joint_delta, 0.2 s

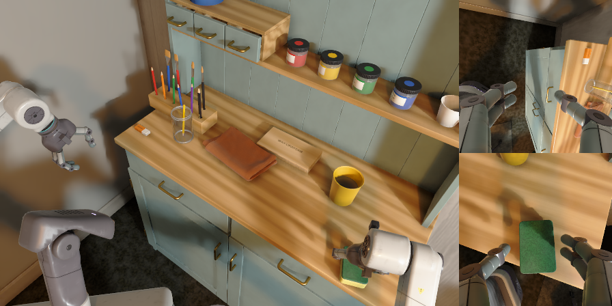R joints 135 140 -69 117 -88 101 -91, 314 -637 875, 37 -16 -92, -40 -92 1, 81, tips 0 -50 146, 12 48 146, -12 48 147. L joints 136 34 -80 80 -79 92 5, 700 75 960, 24 -25 -94, 66 -67 34, 61, tips 0 39 145, 12 -38 147, -12 -39 147. Torso joints 28. Camera -78 -240 1727, 68 -10 -72, -14 -99 2

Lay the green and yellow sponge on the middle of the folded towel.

R511517469511487478496500t500500500i500500500m500500500 L505499502499501504501499i500499500m500500500 T498
